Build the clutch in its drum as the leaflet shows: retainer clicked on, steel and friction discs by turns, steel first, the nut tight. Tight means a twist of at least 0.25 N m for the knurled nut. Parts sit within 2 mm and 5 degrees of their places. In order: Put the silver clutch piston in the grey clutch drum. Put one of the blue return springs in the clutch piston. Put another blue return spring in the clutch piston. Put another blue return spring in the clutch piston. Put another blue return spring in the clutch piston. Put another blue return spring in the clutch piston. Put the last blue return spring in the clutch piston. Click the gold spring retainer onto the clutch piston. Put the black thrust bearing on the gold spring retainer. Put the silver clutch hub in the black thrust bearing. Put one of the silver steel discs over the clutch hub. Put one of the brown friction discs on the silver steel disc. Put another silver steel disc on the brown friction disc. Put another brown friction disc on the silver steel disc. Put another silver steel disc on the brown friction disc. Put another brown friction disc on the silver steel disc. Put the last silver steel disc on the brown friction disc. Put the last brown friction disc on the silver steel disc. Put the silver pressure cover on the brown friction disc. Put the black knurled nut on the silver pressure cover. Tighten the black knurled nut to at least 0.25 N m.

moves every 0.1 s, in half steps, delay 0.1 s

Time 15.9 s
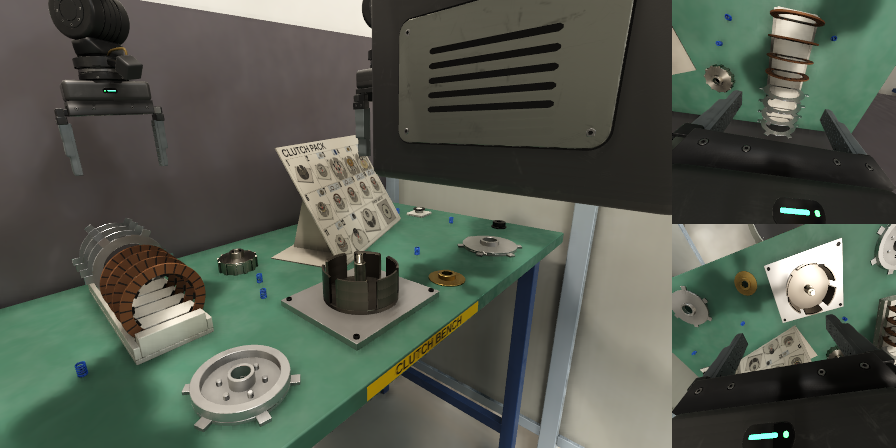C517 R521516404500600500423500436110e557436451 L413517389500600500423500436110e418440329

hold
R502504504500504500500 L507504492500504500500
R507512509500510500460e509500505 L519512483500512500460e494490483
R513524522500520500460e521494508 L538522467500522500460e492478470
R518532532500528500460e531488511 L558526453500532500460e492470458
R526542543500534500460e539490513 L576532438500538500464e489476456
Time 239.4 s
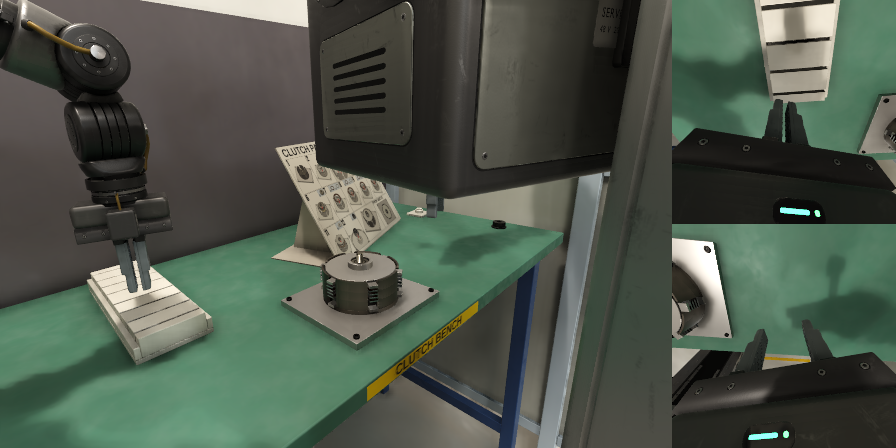C517 R552553434500600499547500588049e597454456 L426556361500600500590500544006e389457324

R581508578502482501500e600496488
R582510576502482501500
R584512575500484500500
R586514577501484498500
R583514581501482498500e571522479
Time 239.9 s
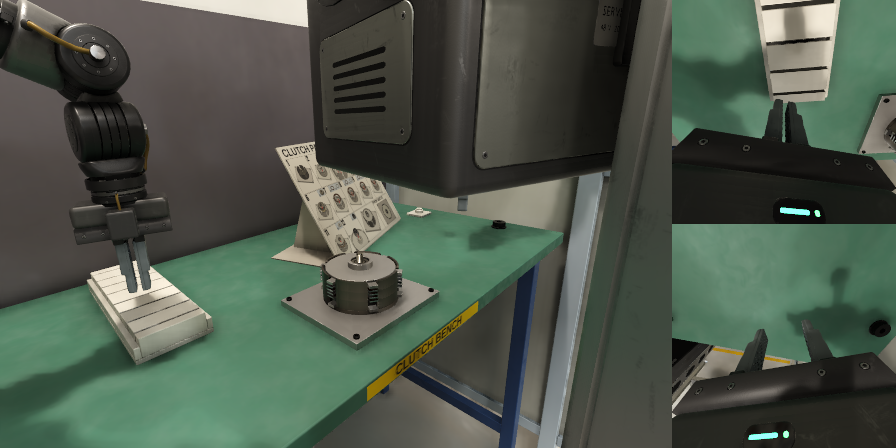C517 R574555454500600499533501594049e624454453 L426556361500600500590500544006e389457324

R581514580502480501500
R581516578500480500500
R583516581502480501500
R583518581502478501500
R583522579502476499500
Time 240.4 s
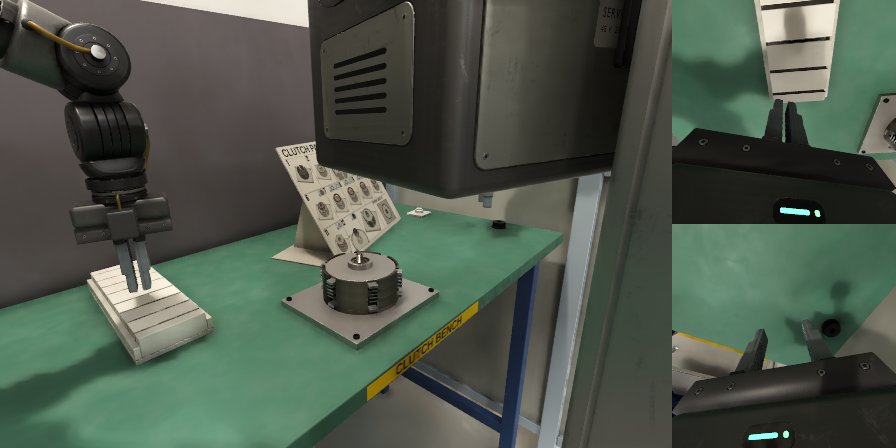C517 R595559474500600500516501599049e639459447 L426556361500600500590500544006e389457324

R584526577501472498500e511522497
R571534565501472498500e501530502
R549544546500478500500e490530505
R526546524502486501500
R510540509
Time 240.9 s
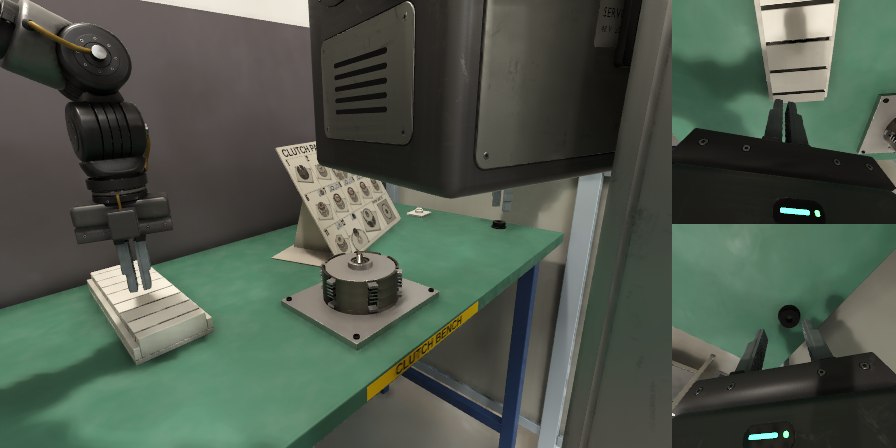C517 R612568490500600499495501600049e640464447 L426556361500600500590500544006e389457324

R500526500
R497514497
R499504498
hold
hold
hold
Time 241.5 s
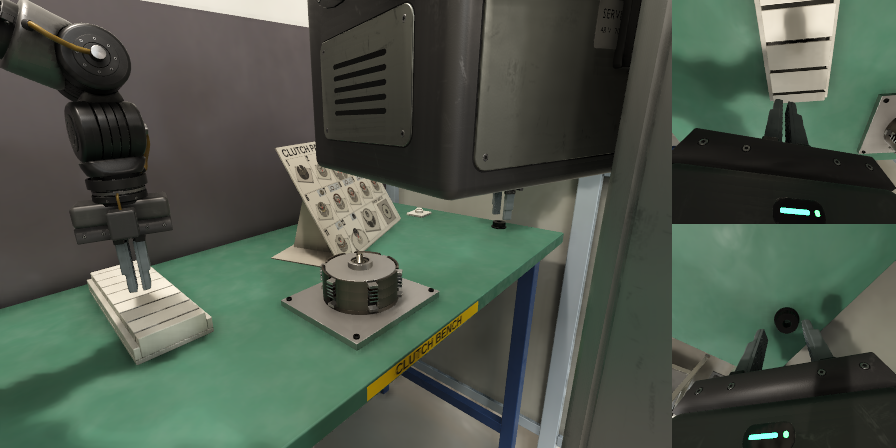C517 R612573490500600500494500600049e639468447 L426556361500600500590500544006e389458324

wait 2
R499514504
R500528508
R498534508
R499528504
R499516502
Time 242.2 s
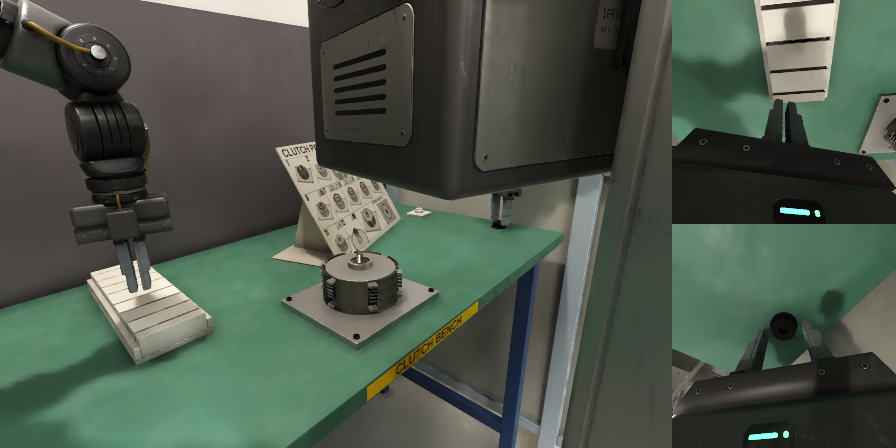C517 R612578492500600500494500600049e637471448 L426556361500600500590500544006e389458324

hold
hold
R500500500500500500460
R500500500500500500460
R500500500500500500460
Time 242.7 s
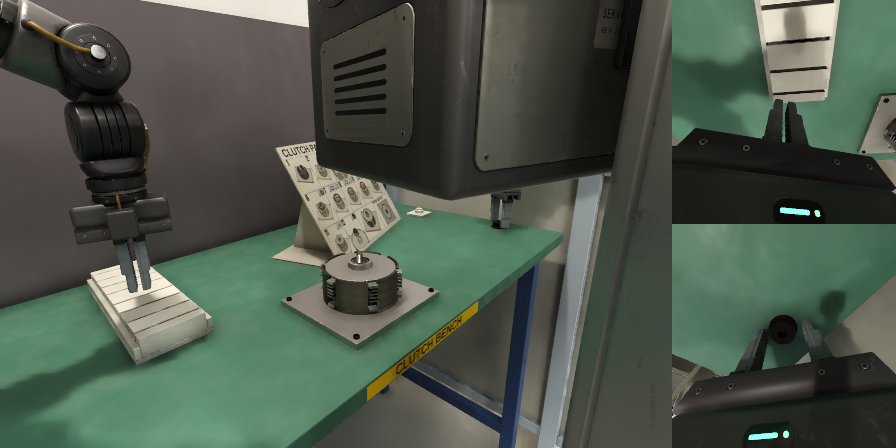C517 R612579492500600500494500600045e636472449 L426556361500600500590500544006e389458324

R501498498500500500462
hold
hold
R500498500
R500484500500498500500
R499472498500494500500
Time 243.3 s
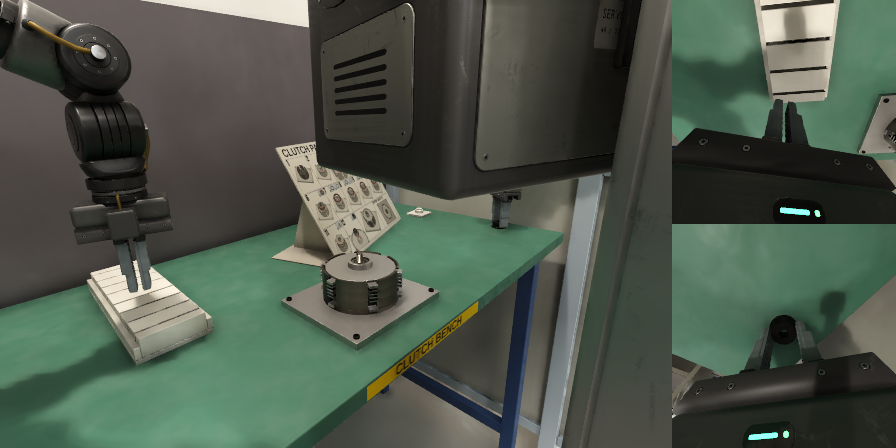C517 R612579491500600500494500600033e636472448 L426556361500600500590500544006e389458324

R493466494500482500500
R487470488500470500500
R477474479500462500500
R469476470500462500500
R459474461500462500500
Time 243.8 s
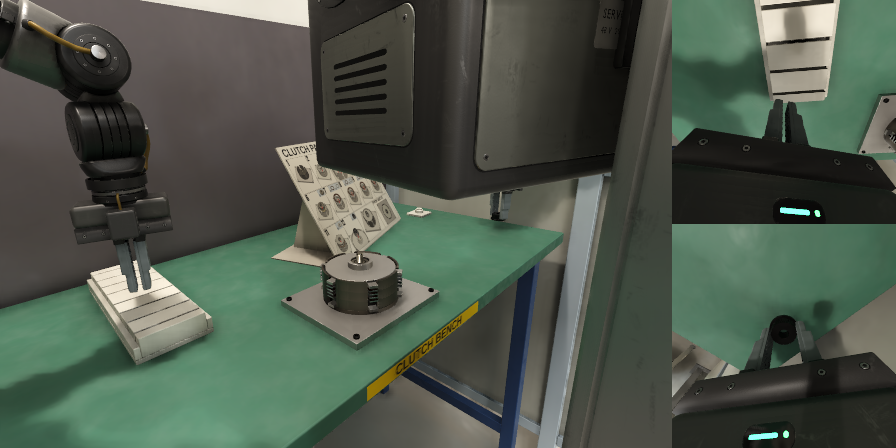C517 R610572489500600500475500597033e638467448 L426556361500600500590500544006e389458324

R451472454498460499500
R443472446498460499500
R436472440500462500500
R428472433500462500500
R424472426498460499500e478490510
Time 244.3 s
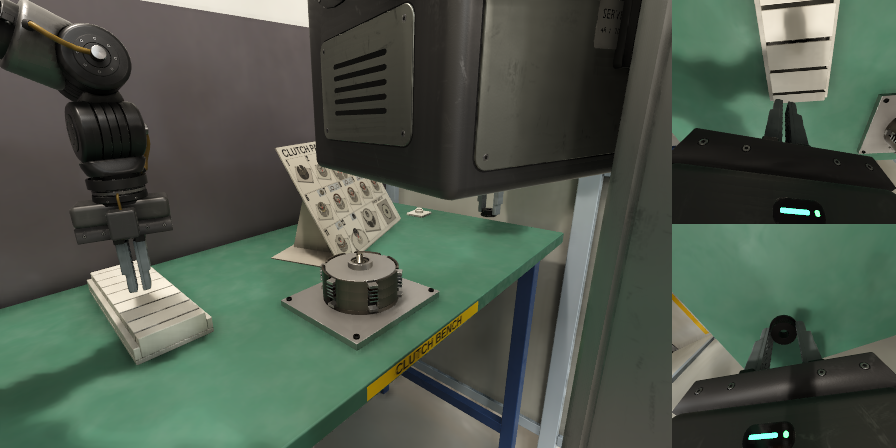C517 R597566477500600500444500583033e638462448 L426556361500600500590500544006e389458324

R423476423498462499500
R423478423500464500500
R421480422500466500500
R421478422498466501500
R419476422498466501500
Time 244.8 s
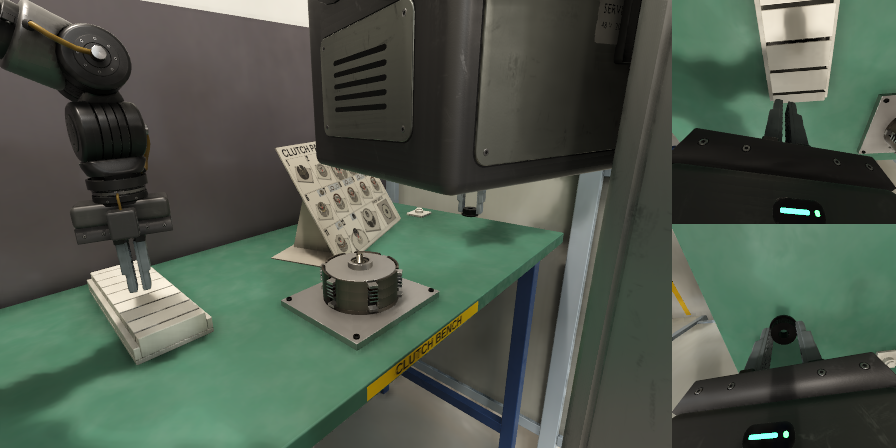C517 R577560458500600501420500560033e628459452 L426556361500600500590500544006e389457324

R418476424500466500500e413482518
R418478424500468500500e404482515
R419478422498468499500e397482511
R417478419498466499500e390484505
R416480417500466500500e380486498
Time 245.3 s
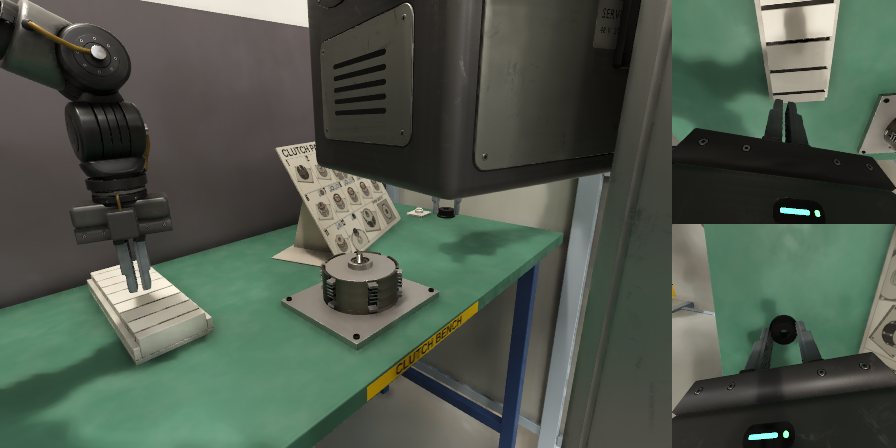C517 R556554438500600500406500534033e606455456 L426556361500600500590500544006e389457324

R417482419500466500500e378486489
R417480419499466502500e375474478
R417482421499464502500
R419482422500462500500
R422486425498462499500
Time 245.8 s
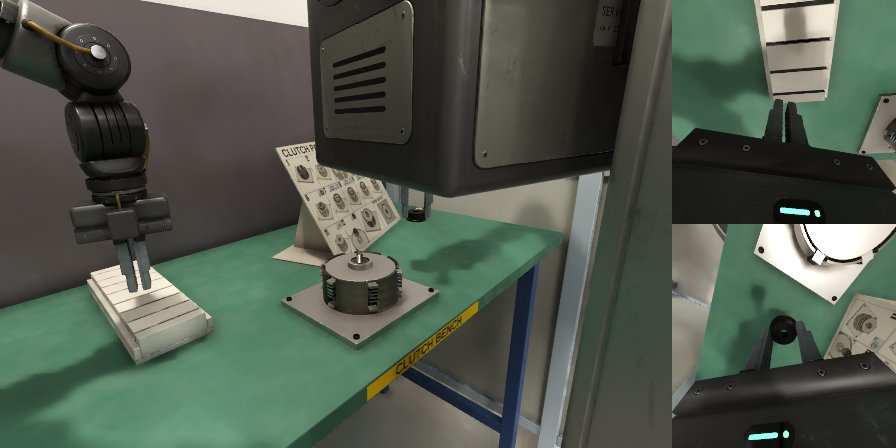C517 R535549418500600501400500504033e575450452 L426556361500600500590500544006e389457324

R425488428498462499500
R430492432500462500500
R436494435499462502500
R444498444499460502500e433492457
R451502454500464500500e444498463
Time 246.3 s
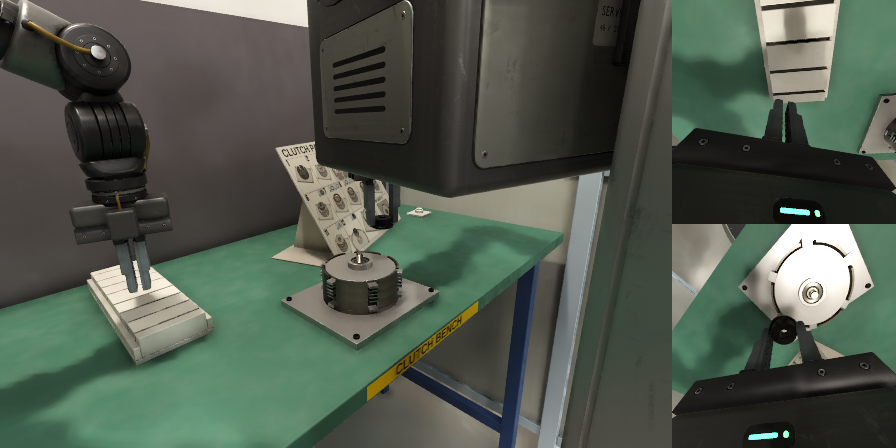C517 R516547400500600500405500470033e550449441 L426556361500600500590500544006e389457324

R461514463500476500500e450512464
R469526470500488500500
R482534482
R493530496
R500520500
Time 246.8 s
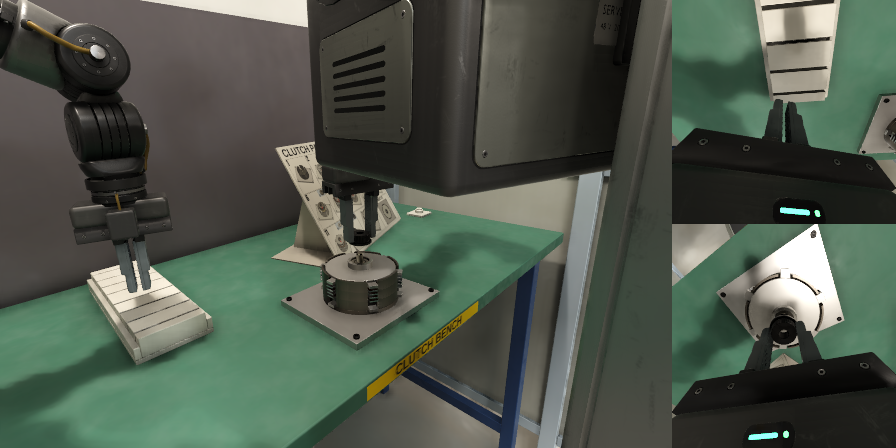C517 R507551391500600500412501453033e538453434 L426556361500600500590500544006e389457324

R501508502
R502502501
hold
R500500500
hold
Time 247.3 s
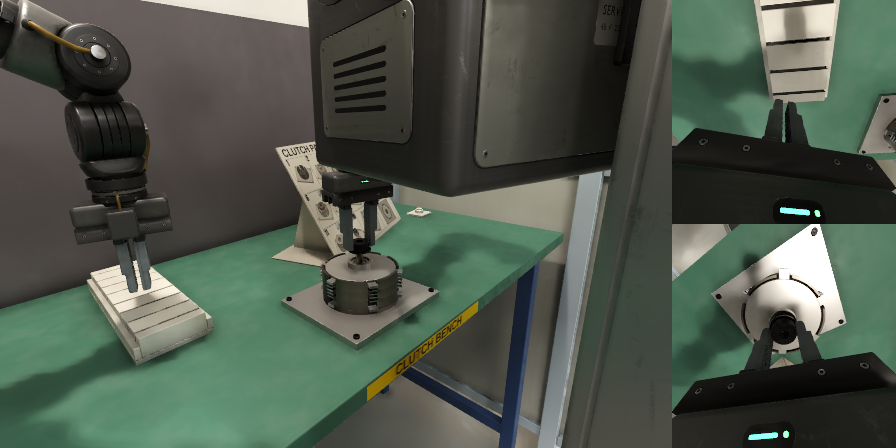C517 R507554391500600500412500453033e538455434 L426556361500600500590500544006e389457324

hold
hold
hold
R501504504
R502510507
R502512507
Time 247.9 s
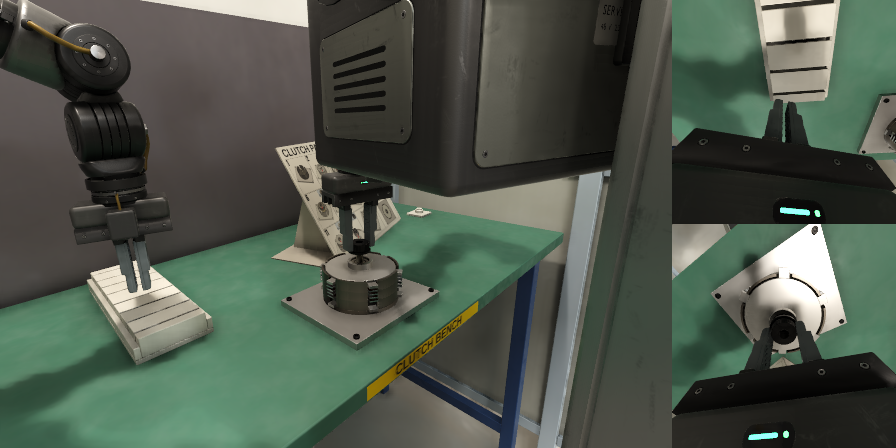C517 R506555392500600500412500453033e538456434 L426556361500600500590500544006e389457324

R501512502
R500510500
R500510500
R500506500
hold
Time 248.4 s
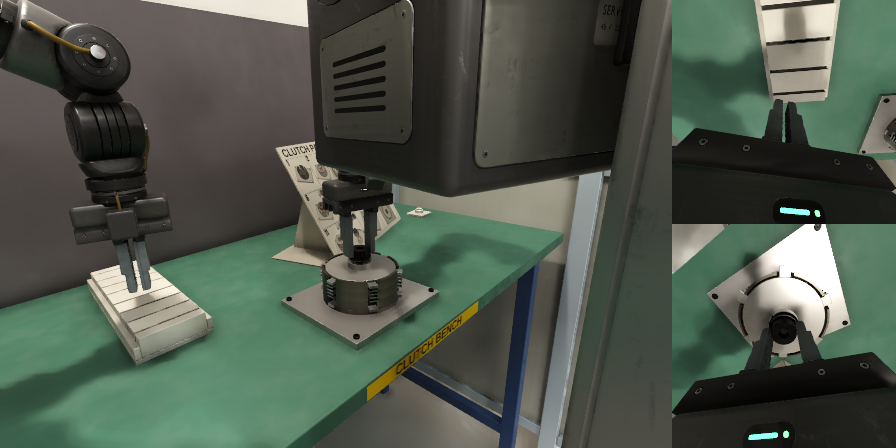C517 R507558392500600500412500453033e538458434 L426556361500600500590500544006e389457324

hold
R502502501500530500500
R501502502500564500500
R501502502500590500500
R501502502500604500500
R501502502500612500500
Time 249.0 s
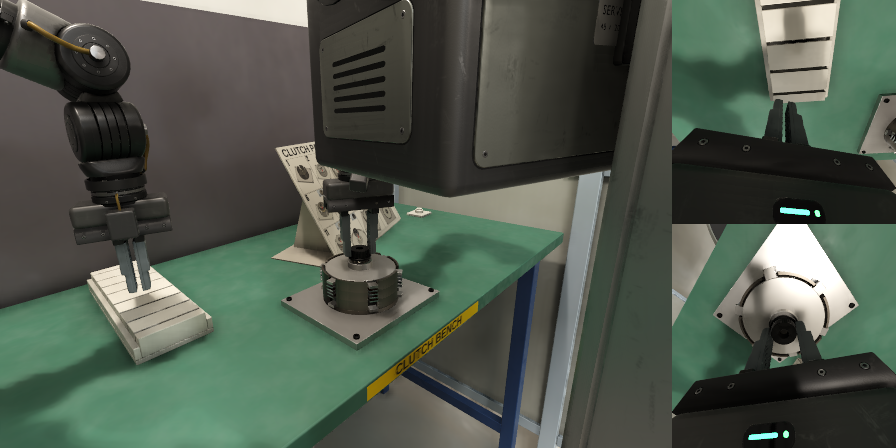C517 R507558392500600500401500488033e539460435 L426556361500600500590500544006e389457324

R499502502500616500500
R499502502500616500500
R499502502500614500500e498496499 Le500498500
R499502502500614500500e497482497
R499500502500616500500
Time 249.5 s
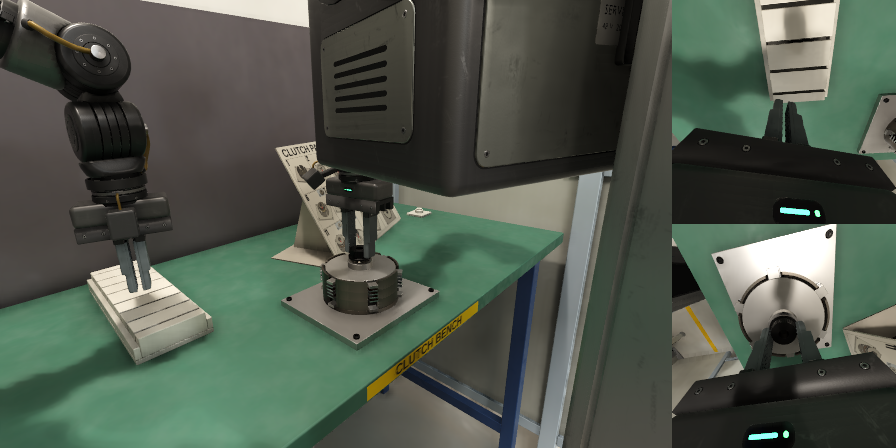C517 R507558392500600500435500576033e540464436 L426556361500600500590500544006e389457324

R499500502500616500500
R499500502500614500500e502510501 Le500500500
R499500502500612500500e497490495
R501500502500614500500
R501500504500614500500
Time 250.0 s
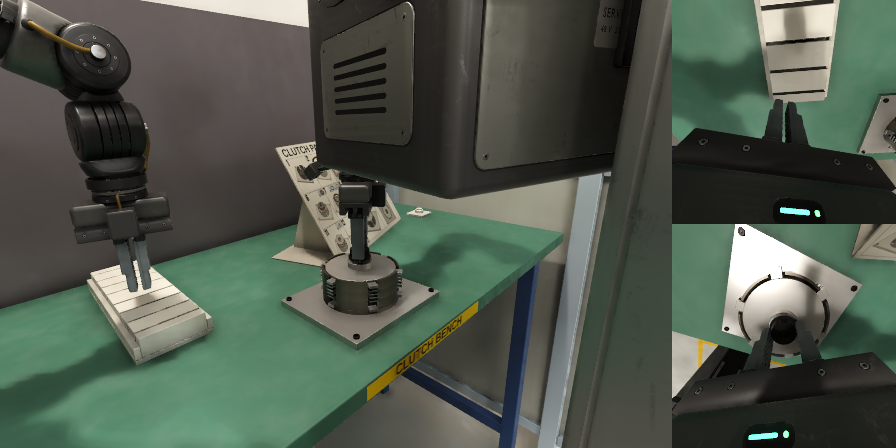C517 R507558392500600500529500596033e540463436 L426556361500600500590500544006e389457324

R501500504501614498500e503510503
R501500504500614500500e497488497 Le500498500
R501500504502614501500e495486496 Le500496500
R501500504502614499500
R501502504501612498500
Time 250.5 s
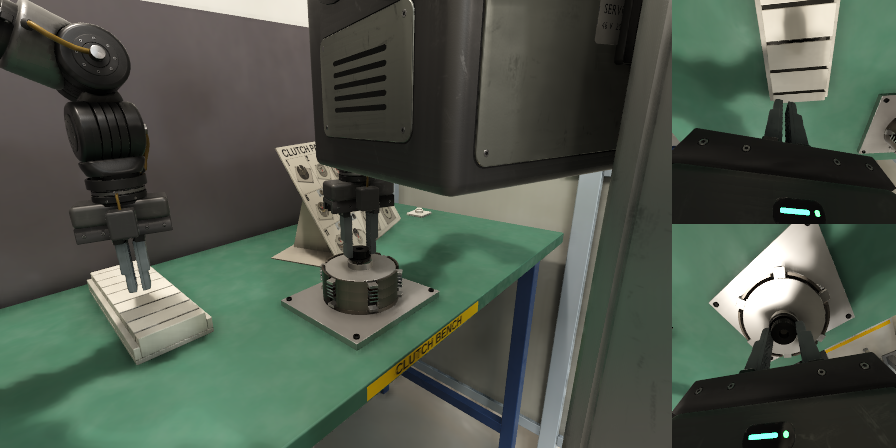C517 R507558392500600500596500527033e540463436 L426556361500600500590500544006e389457324

R503502505500614500500e500498500 Le500500500
R503502505500614500500e497486497 Le500500500
R503502505501614498500
R503502505501614498500
R503502503501616498500e498498499
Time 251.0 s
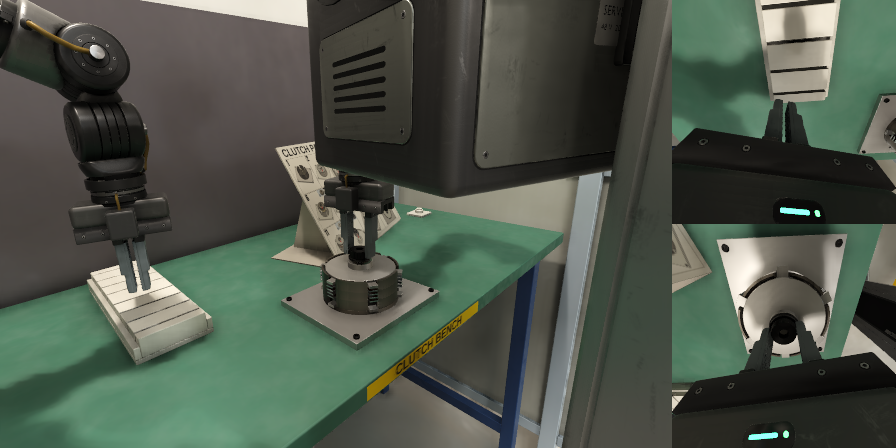C517 R506558392500600500576500434033e540463436 L426556361500600500590500544006e389457324

R505502504501612498500e495484496
R505502504501600498500
R505502504501584498500
R505502504501550498500
hold
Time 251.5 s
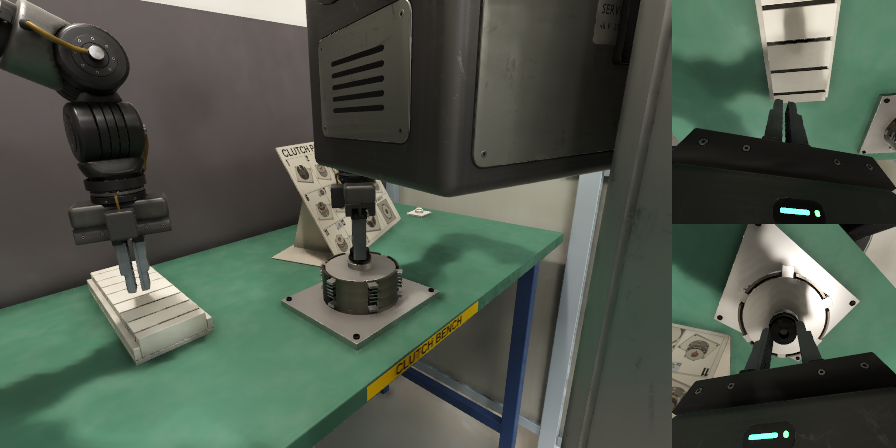C517 R506558392500600500495500400033e540463436 L426556361500600500590500544006e389457324

hold
hold
R502500501500500500500
hold
hold
hold
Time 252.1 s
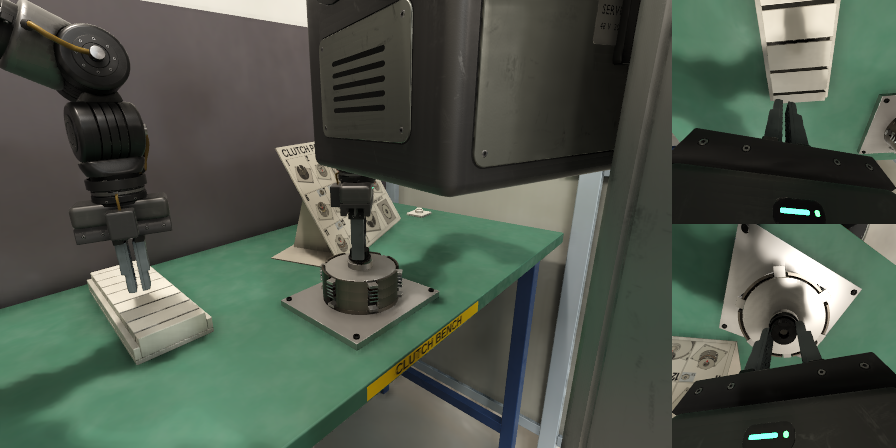C517 R506558392500600500486500401033e540464436 L426556361500600500590500544006e389457324

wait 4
R500500500500500500514
R500500500500500500510
hold
hold
R502500501500492500500
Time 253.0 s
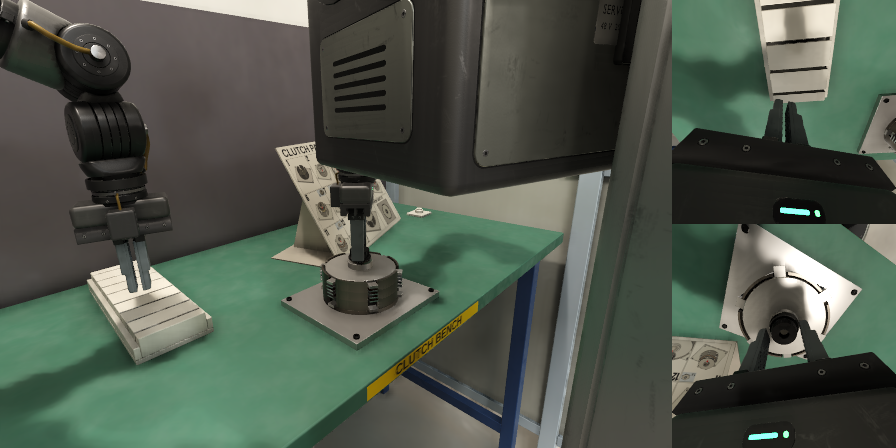C517 R506558392500600500486500401043e540464436 L426556361500600500590500544006e389457324

R502500501500466500500
R503500503500436500500
R502502501500410500500
R502500501500396500500e497482497
R500500500500390500500
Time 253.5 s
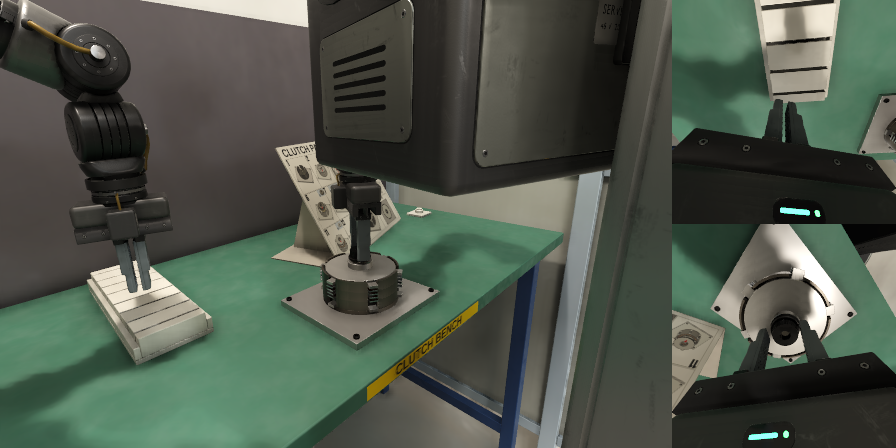C517 R507558392500600500525500403043e540463436 L426556361500600500590500544006e389457324

R500498500500388500500
R500498500500388500500e492482491
R500498500500388500500
R500500500500390500500
R501500498500388500500e492480491
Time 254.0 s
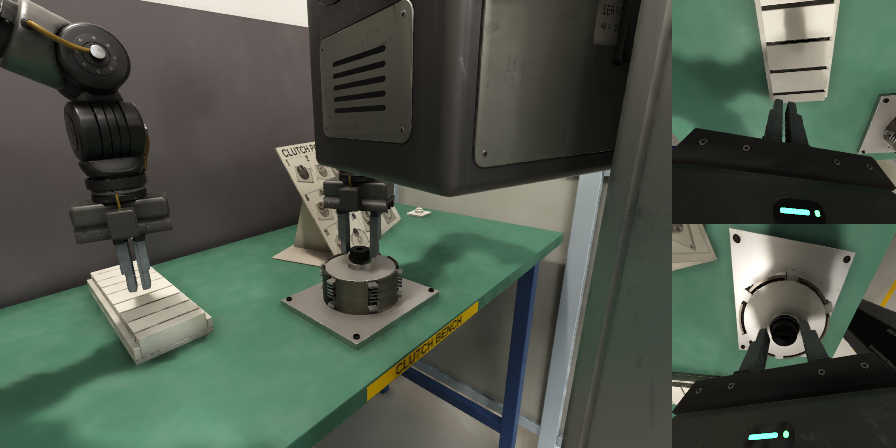C517 R507558392500600500594500467043e538458434 L426556361500600500590500544006e389457324

R500498500500388500500
R500498500500388500500
R500500500500388500500
R502500501500388500500e494480492
R500500500499388502500
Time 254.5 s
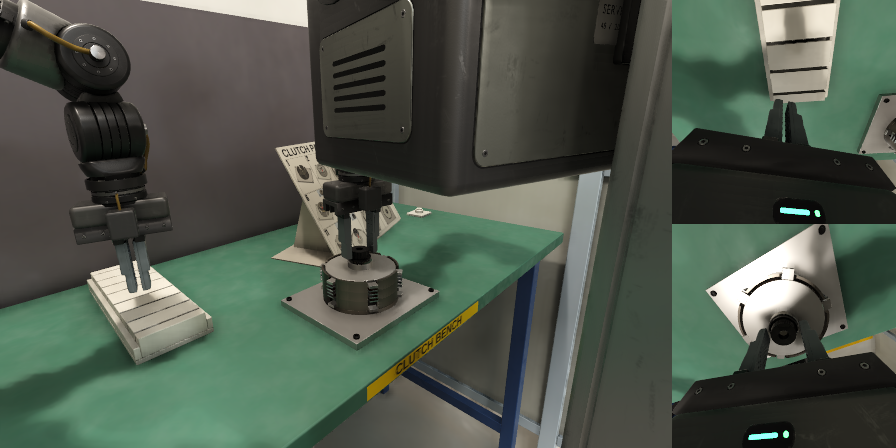C517 R507558392501600500580500560043e536454432 L426556361500600500590500544006e389457324

R500500500500388500500e501500502
R500500500500390500500
R502500501500388500500
R502500501500388500500e499494498
R500500500500388500500e505508506
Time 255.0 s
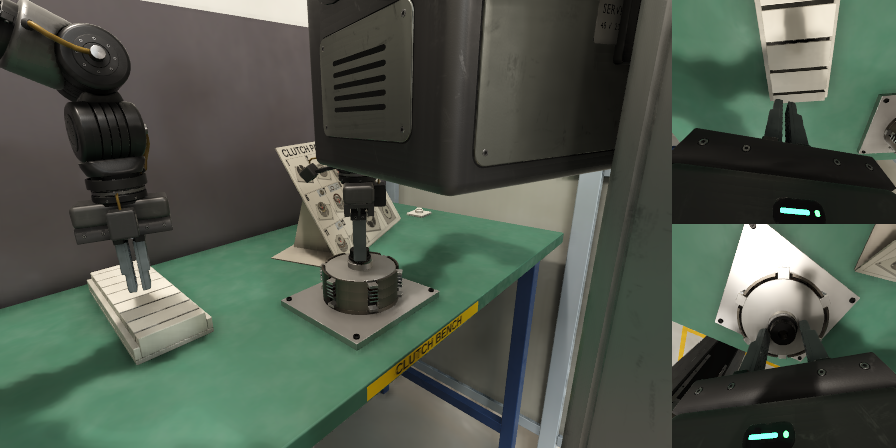C517 R507558392500600500494500600043e536452431 L426556361500600500590500544006e389457324

R498500499500388500500
R500500500500390500500
R500498500500390500500e500500500
R501498498500392500500
R500500500500402500500
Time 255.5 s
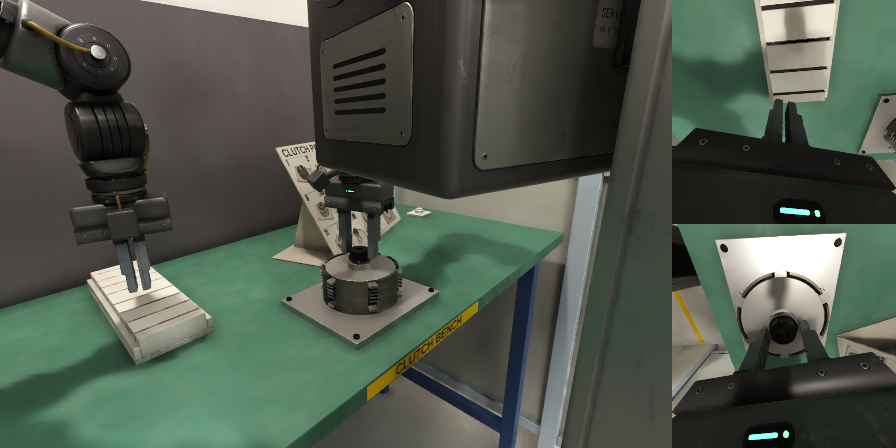C517 R507558392500600501414500550043e536452431 L426556361500600500590500544006e389457324

R502500501500422500500
R502500501500454500500
hold
hold
R500500500498500499460
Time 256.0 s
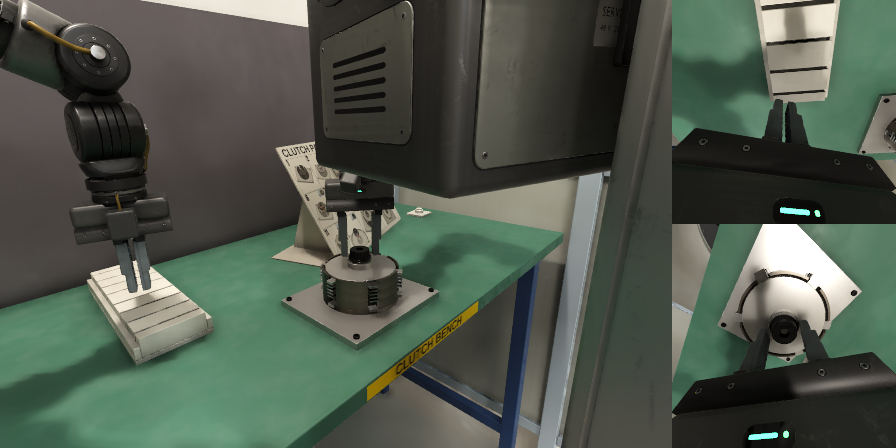C517 R507558392500600501400500496043e535451431 L426556361500600500590500544006e389457324

R500500500498500499460
R500500500500500500460
hold
R502500499500500500466
hold
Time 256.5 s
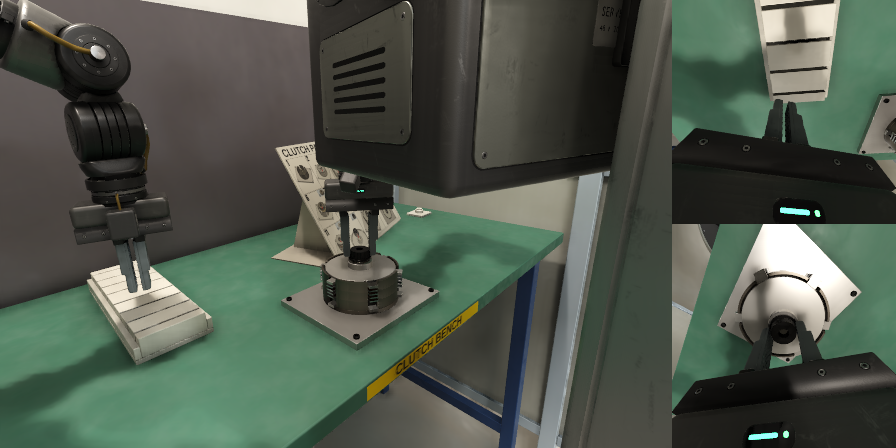C517 R507558392500600500400500496033e536451431 L426556361500600500590500544006e389457324

hold
R502500499500520500500
R502500499500550500500
R501500498500578500500
R501500498500598500500
R501500498500608500500
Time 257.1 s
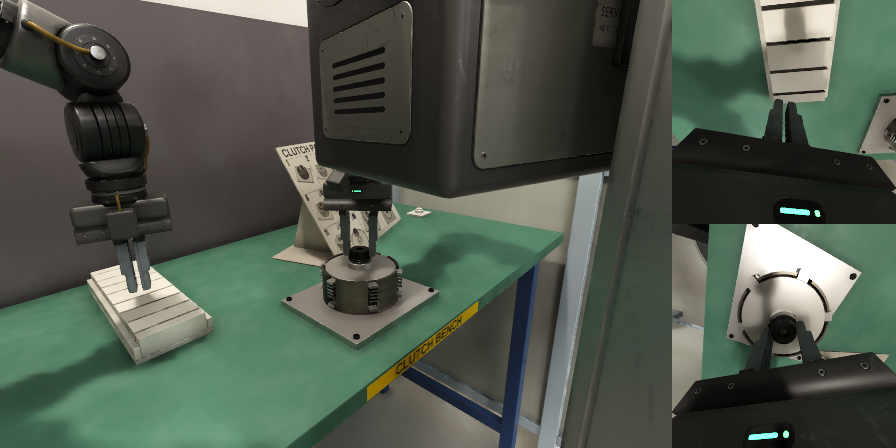C517 R507558392500600500403500526033e536453432 L426556361500600500590500544006e389457324

R500500500500612500500
R500500500500612500500
R498500499500612500500
R498500501500612500500
R498500501500610500500
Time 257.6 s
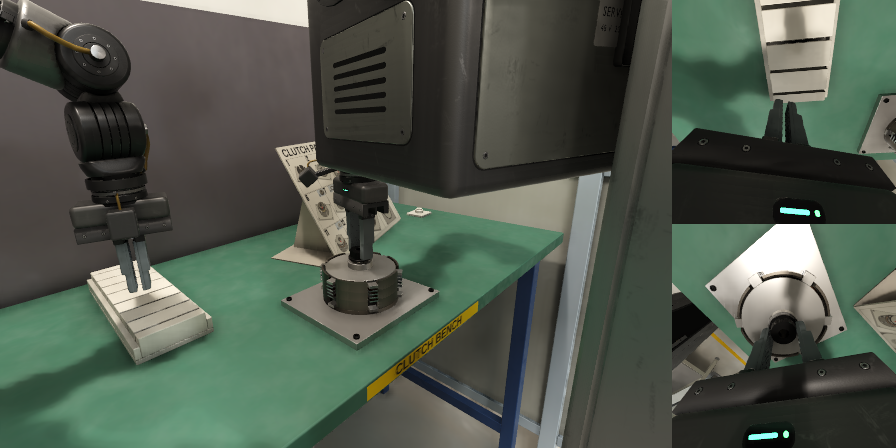C517 R507558392500600500467500594033e538458434 L426556361500600500590500544006e389457324

R498500501500610500500e505510506
R498498501500612500500
R499498504500612500500
R499498504500610500500
R498498506502610501500
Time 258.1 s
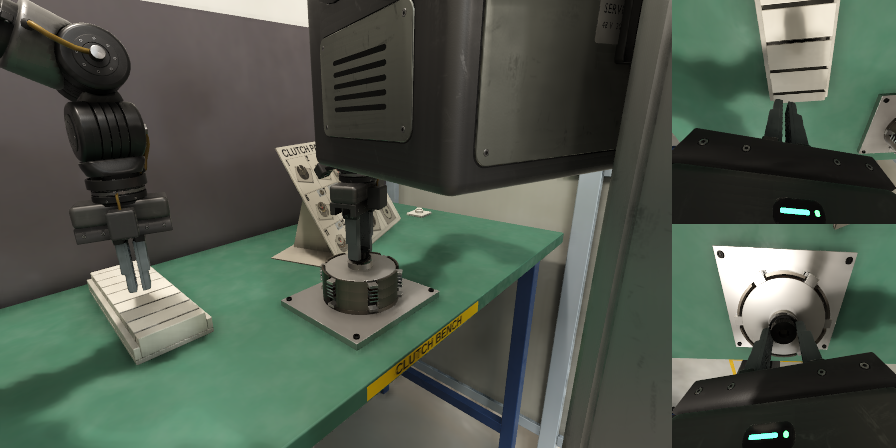C517 R507558392501600500560500580033e539462435 L426556361500600500590500544006e389457324

R500498506502610501500e500492500 Le500498500
R500500506502612501500e498484499
R500500506502614501500
R502500507502612501500
R503500505502612501500e500498500
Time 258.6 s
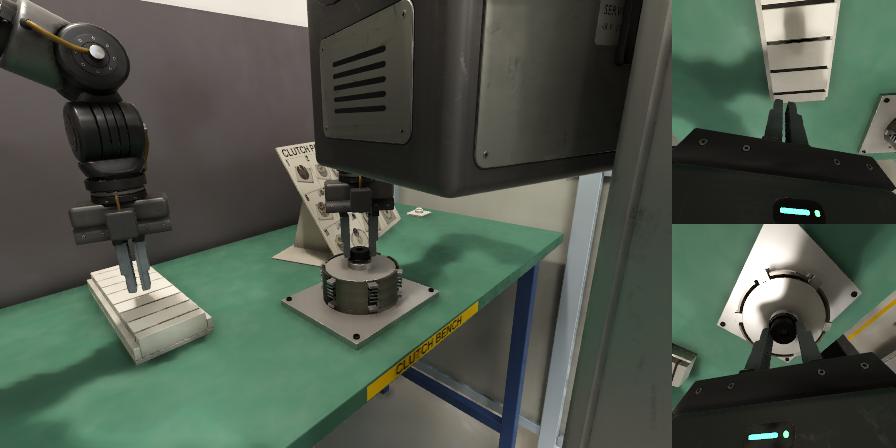C517 R507558391500600499600500495033e540463436 L426556361500600500590500544006e389457324

R503500505501612498500e495482494
R505500506501610498500
R505500506501610498500
R505500504501612498500
R505500504501604498500e497494497 Le500500500
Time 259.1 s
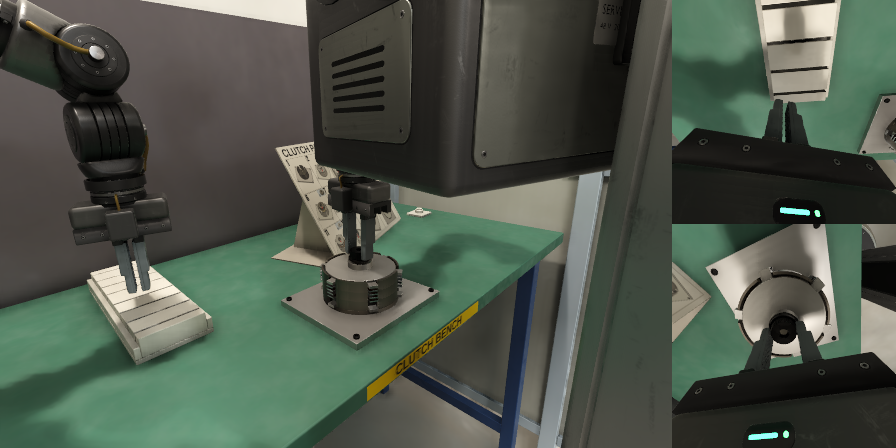C517 R506558392500600500552500414033e540464436 L426556361500600500590500544006e389457324

R504500501501590498500e492478493
R504500501501562498500
hold
R504500501500506500500
R504500501500500500500
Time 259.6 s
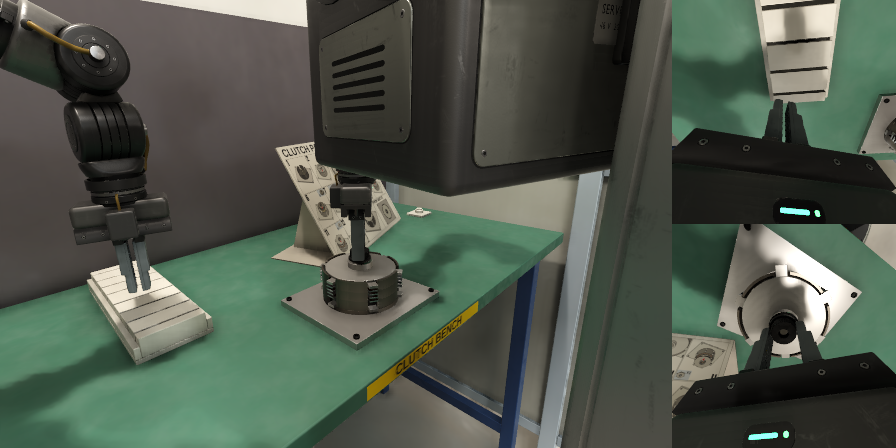C517 R506558392500600500489500401033e539463435 L426556361500600500590500544006e389457324

hold
R502500501500500500500
hold
hold
hold
R500500500500500500500
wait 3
R500500500500500500514
R500500500500500500510
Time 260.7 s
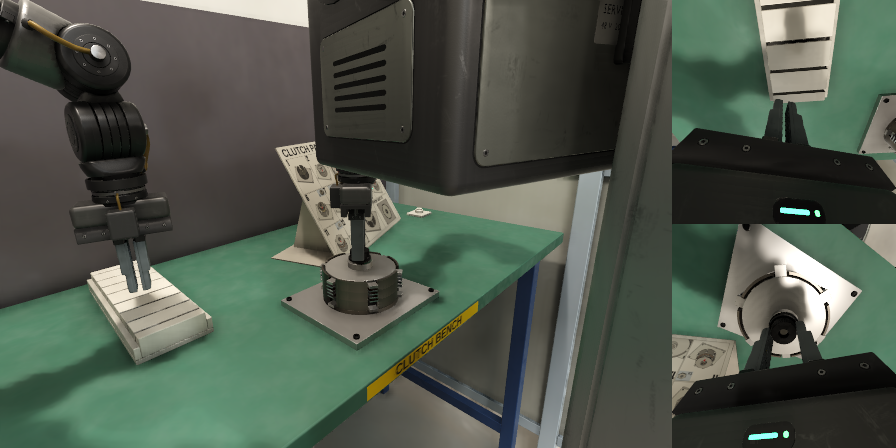C517 R506558392499600500488500401033e539463435 L426556361500600500590500544006e389457324

hold
hold
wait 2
R502500501500500500506
hold
hold
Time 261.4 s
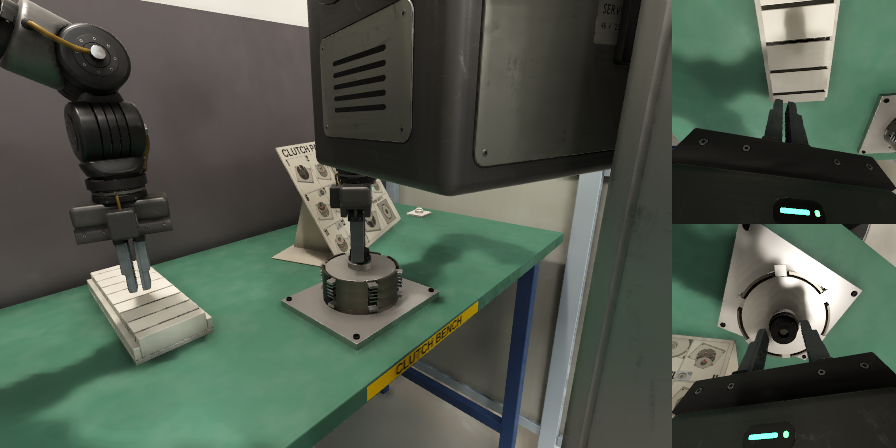C517 R506558392500600500488500401043e539463435 L426556361500600500590500544006e389457324

R502498501500476500500
R502498501501446498500
R502500501500420500500
R502500501500400500500
R502500501500390500500e493478494
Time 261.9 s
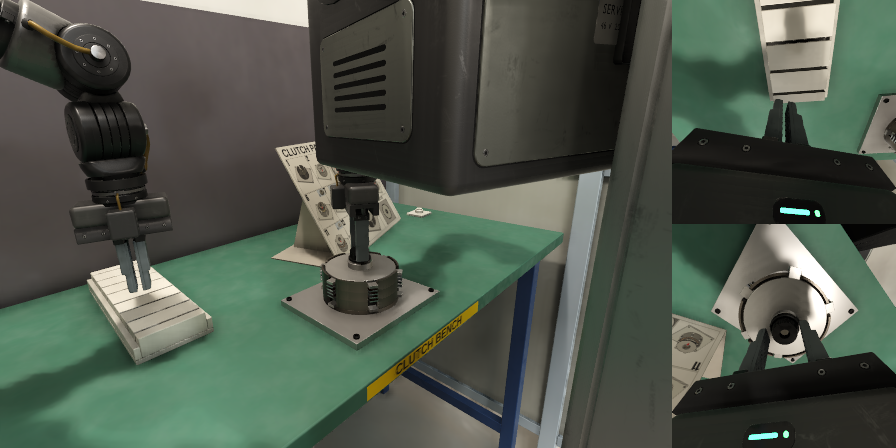C517 R506558392500600500520500402043e539462435 L426556361500600500590500544006e389457324

R502500499500390500500
R501500498500390500500 L500500500
R500500500500390500500
R499500502500388500500e495480494
R500500500500388500500
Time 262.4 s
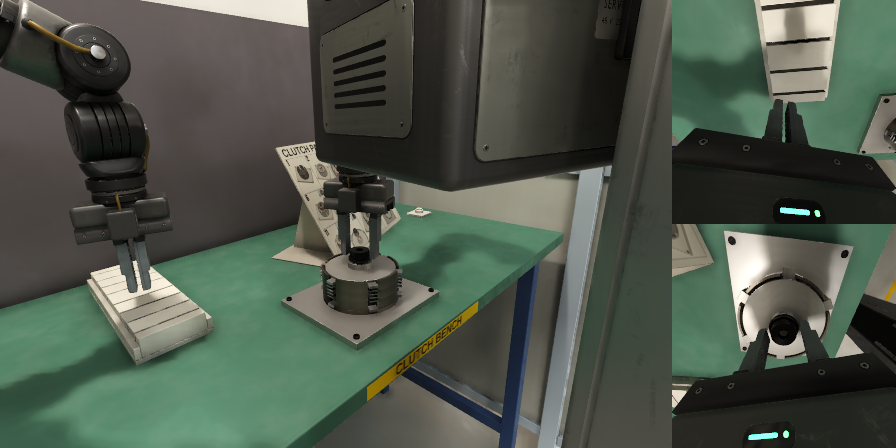C517 R507558392500600500592500462043e537457434 L426556361500600500590500544006e389457324

R500498500500388500500
R500498500500388500500e494480492
R502500501500390500500
R501500498500388500500e497496497
R500500500500388500500
